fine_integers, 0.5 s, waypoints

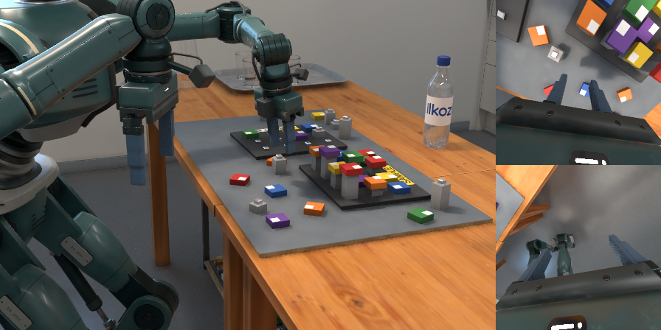R 355 -324 974, 0 0 -100, 0 -100 0, 110. L 462 175 841, 9 11 -99, 73 -69 0, 42. Base. Camera 678 -1183 1308, -20 92 -35, 98 21 0
35514,-32396,97401,31411,2,0,11000,46249,17508,84118,-28234,-12195,-1990,4212,0,0,0

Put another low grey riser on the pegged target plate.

35490,-32412,97372,31416,0,3,11000,44105,2112,80330,-27863,-14506,-24,4212,12,14,1
